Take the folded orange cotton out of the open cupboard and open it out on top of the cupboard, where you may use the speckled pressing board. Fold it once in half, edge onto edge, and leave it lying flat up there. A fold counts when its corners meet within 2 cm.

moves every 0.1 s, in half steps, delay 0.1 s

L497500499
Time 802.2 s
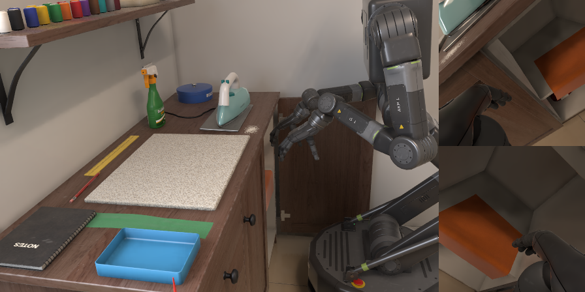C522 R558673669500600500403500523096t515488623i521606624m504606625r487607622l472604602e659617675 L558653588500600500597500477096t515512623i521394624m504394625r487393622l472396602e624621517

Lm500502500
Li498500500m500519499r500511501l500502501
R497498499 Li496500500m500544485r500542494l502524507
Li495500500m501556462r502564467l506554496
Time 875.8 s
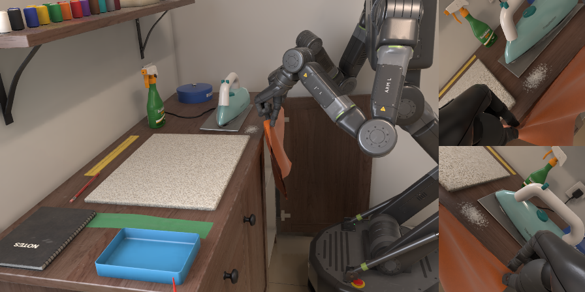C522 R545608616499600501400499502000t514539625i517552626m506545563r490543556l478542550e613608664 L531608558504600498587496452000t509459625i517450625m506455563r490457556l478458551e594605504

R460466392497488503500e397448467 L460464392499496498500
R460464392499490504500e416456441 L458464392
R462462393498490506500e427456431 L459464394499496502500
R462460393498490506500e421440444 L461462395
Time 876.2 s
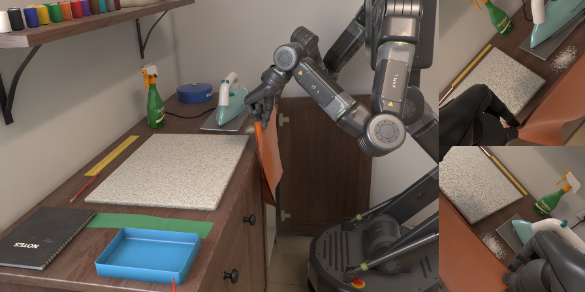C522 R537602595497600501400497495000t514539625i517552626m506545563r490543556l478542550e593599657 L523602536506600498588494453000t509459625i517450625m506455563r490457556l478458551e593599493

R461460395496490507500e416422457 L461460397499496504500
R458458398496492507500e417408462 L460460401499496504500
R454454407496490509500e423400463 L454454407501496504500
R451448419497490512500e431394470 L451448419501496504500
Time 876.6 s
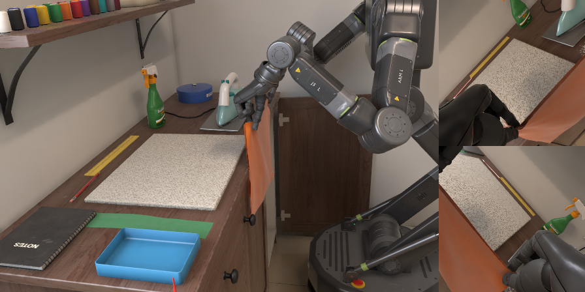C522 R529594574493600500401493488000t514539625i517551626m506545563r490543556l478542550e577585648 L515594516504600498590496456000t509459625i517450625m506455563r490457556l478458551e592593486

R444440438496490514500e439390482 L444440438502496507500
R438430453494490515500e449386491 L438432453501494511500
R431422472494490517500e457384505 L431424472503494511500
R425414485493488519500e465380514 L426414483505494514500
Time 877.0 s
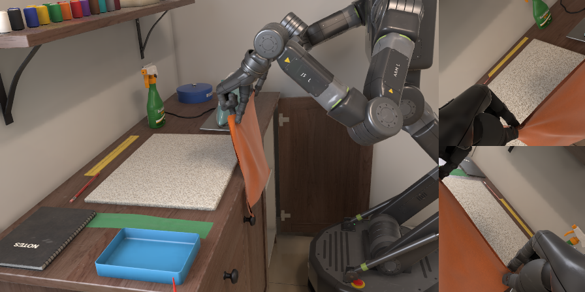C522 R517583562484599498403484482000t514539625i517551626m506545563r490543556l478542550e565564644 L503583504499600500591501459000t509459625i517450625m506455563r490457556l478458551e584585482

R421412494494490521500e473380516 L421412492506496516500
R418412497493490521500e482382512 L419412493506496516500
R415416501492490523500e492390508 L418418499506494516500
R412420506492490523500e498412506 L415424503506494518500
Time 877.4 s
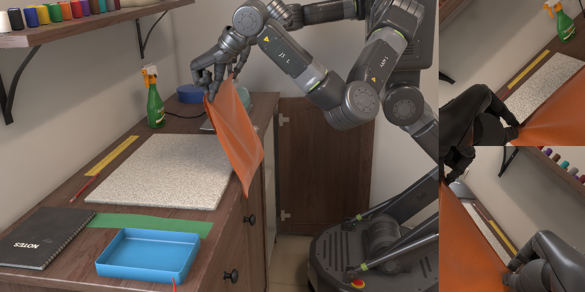C522 R503569560473596494407472477000t514538625i517551626m506545563r490543556l478542550e559541646 L489569502491600504592510461000t509459625i517450625m506455563r490457556l478458551e570575482

R410430512492490523500e501450502 L411434510506494518500
R405440517492490523500e501480496 L405442515505494520500
R399448523490490522500 L399448521507494520500
R396456527490492522500 L398456525507494520500
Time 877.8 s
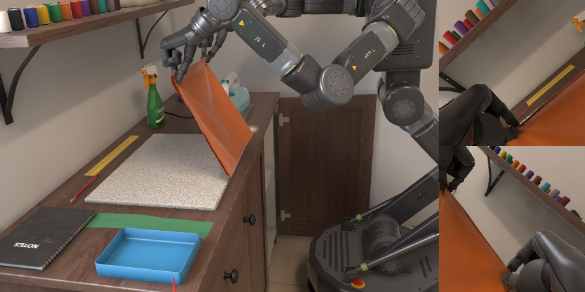C522 R482554562459590487414457472000t514538626i517551626m506545563r490543556l478542550e559529647 L468554504478597508591523466000t509460625i517450625m506455563r490457556l478458551e558565488

R400462528492494523500 L400464528507494520500
R404470527492494523500 L406472527505494520500
R417482524493494521500 L417484524504496518500
R432498522494496517500 L435498518504496516500
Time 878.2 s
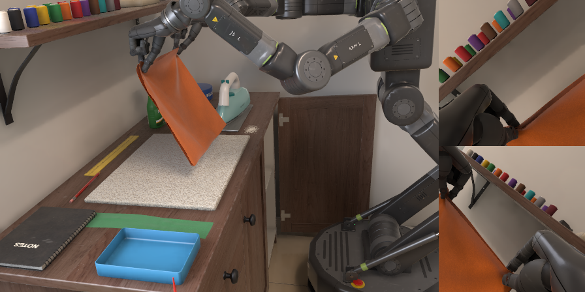C522 R462548567448583481422444471000t514538626i517551625m506545563r490543556l478542550e559529643 L447548508467594511589535471000t509460625i517450625m506455563r490457556l478458551e547557498

R460516512495498513500 L462520513503498513500
R486534505e500524485 L488538505501498511500
R518552496498502501500e500532508 L519554499501500504500
R541560492501504496500e499538520 L543560493499502502500
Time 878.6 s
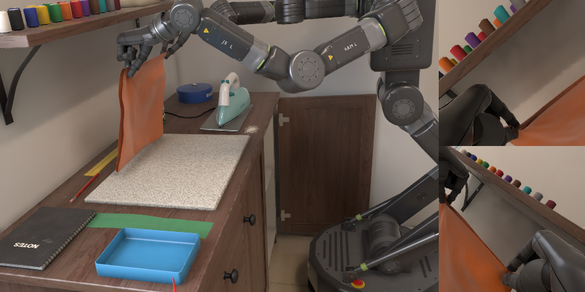C522 R454552568443579478426439471000t514538626i517551625m506545563r490543556l478542550e559533638 L440552510460591513586542472000t509459625i517450625m506455563r490457556l478458551e545557502

R566570486502506492500e501544529 L565568488501504498500
R581572484503508488500 L581574484499504498500
R590574480504508486500 L587574481499506496500
R590574480505508487500 L592576481499506496500e580568463
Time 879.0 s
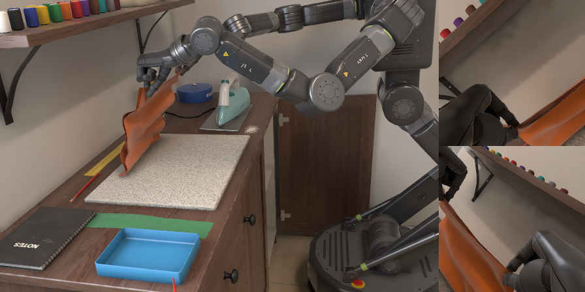C522 R467566566446582481422443474000t514538626i517551625m506545563r490543556l478542550e559541644 L453566507461591513586541470000t509459625i517450625m506455563r490457556l478458551e555571496

R590576480505508487500 L590576480499506496500e582564470
R588576480503508488500 L589578482499504496500
R588578480503508490500e508542492 L588580481501504498500
R586580479502510492500e514554487 L588582481502504501500
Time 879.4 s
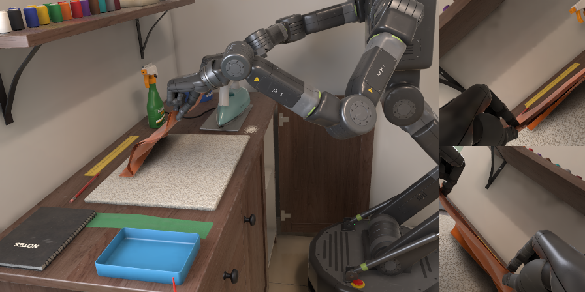C522 R484581561452587486416450477000t514538625i517551625m506545563r490543556l478542550e561550647 L470581503463592513586539467000t509459625i517450625m506455563r490457556l478458551e572584489

R586580481503510495500e519562482 L586584481501504502500
R584582480501510496500e522566479 L584584480503504505500
R579580481500508500500e528572478 L581582482502504507500
R574580484500508500500e538584475 L579580483504504507500
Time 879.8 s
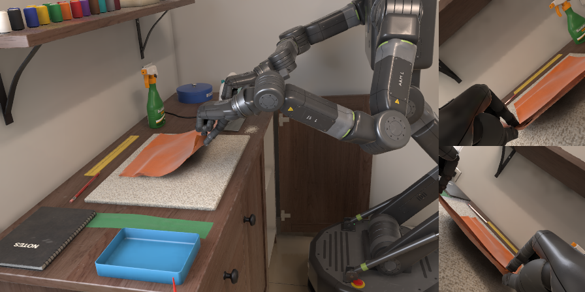C522 R499596558454588490414453482000t514538625i517551625m506545563r490543556l478542550e564562645 L484596500461591515584542466000t509459625i517450625m506455563r490457556l478458551e592595488

R572574486499508502500e548592473 L572572486504502509500
R563562488501508504500e548578475 L564564486504502509500
R555550487500506508500e547566477 L555552487504502509500
R548544490499506510500e547560479 L546544489504502509500
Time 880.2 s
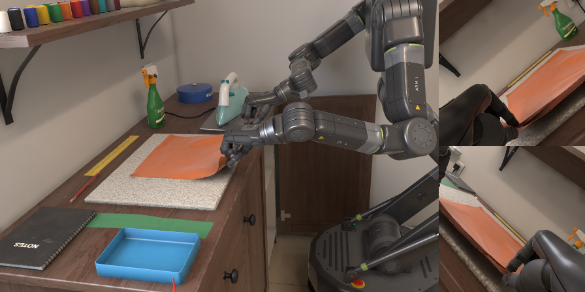C522 R514612555451587493414451487000t514538626i517551625m506545563r490543556l478542550e572578641 L499612496455587519580549466000t509459625i517450625m506455563r490457556l478458551e610602493

R541538492497504512500e548556482 L539536492505500512500
R534532495497504510500e545550485 L534532495504500509500
R521518497498502508500e530532489 L521518497502500507500
Re514514493
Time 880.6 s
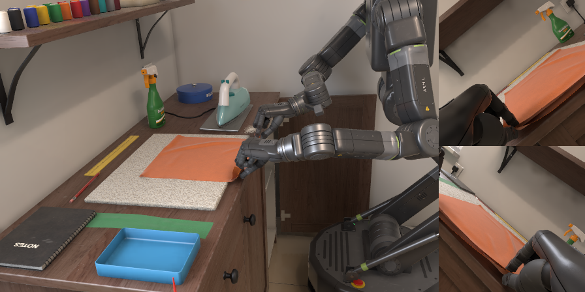C522 R521618553446584493417445490000t514538626i517551625m506545563r490543556l478542550e582589638 L506618495449584521577555467000t509459625i517450625m506455563r490457556l478458551e619605498

hold
hold
hold
hold
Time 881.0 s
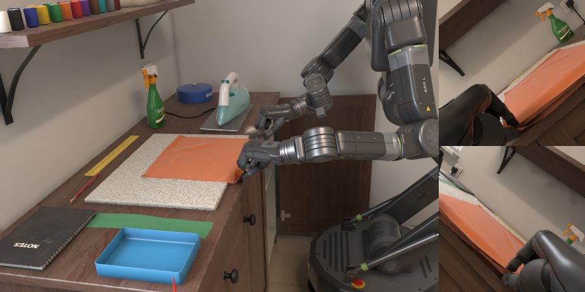C522 R522619552444583493418444490000t514538626i517551625m506545563r490543556l478542550e583591637 L507619494448583522576556467000t509459625i517450625m506455563r490457556l478458551e620606499

hold
R498498506 L500498506
hold
L500498506
hold
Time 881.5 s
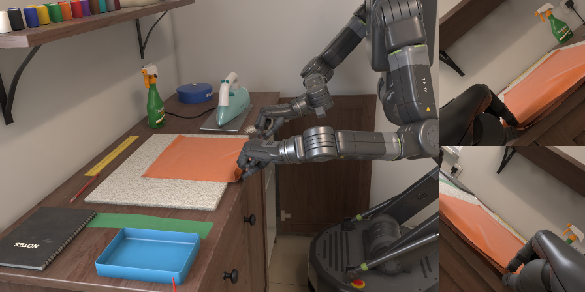C522 R521619553444583493418444490000t514538626i517551625m506545563r490543556l478542550e583591638 L507619495448583522576556467000t509459625i517450625m506455563r490457556l478458551e620606499

L499498502
hold
hold
hold
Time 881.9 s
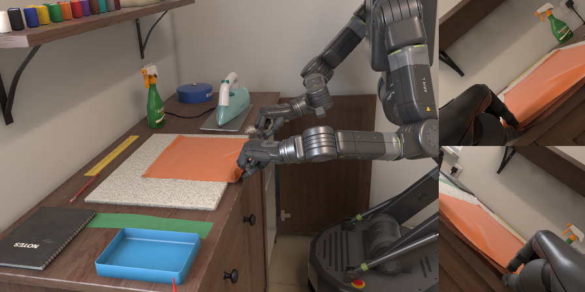C522 R521619553444583493418444490000t514538626i517551625m506545563r490543556l478542550e583591638 L507619495448583522576556467000t509459625i517450625m506455563r490457556l478458551e621606499

hold
hold
hold
hold
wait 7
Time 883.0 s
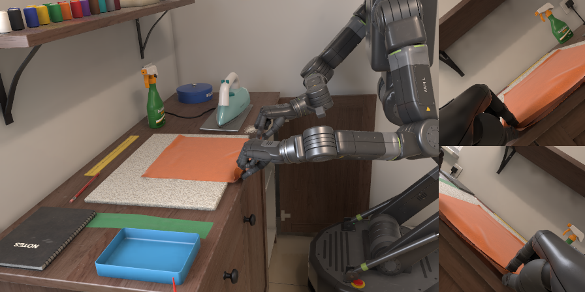C522 R521619553444583493418444490000t514538626i517551625m506545563r490543556l478542550e583591638 L507619495448583522576556467000t509459625i517450625m506455563r490457556l478458551e620606499

hold
hold
hold
hold
hold
